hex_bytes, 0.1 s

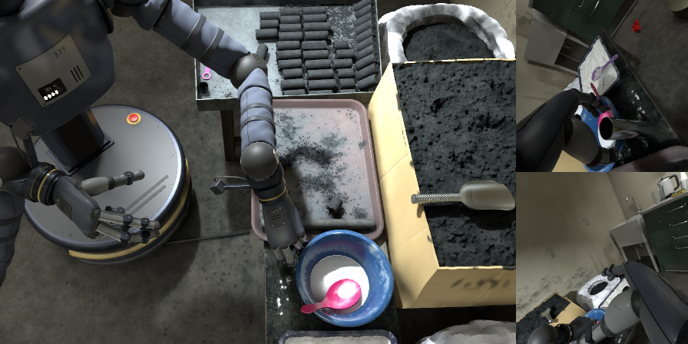R -177 682 307, 90 35 25, 34 -22 -91, 96, tips 15 -12 123, 24 105 124, 6 106 125, -10 40 66, -21 39 60. L 76 959 336, 34 94 4, -12 0 99, 60, tips 15 -9 125, 24 -84 125, 6 -84 125, -10 -40 66, -22 -39 59. Camera 1115, 1 88 47, 100 -1 0

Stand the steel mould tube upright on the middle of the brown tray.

80080080080080080000080080080080080080080080080080080080080080080081E80A84680080080064C8008248008007E880080D7EB80080080081180C80080D
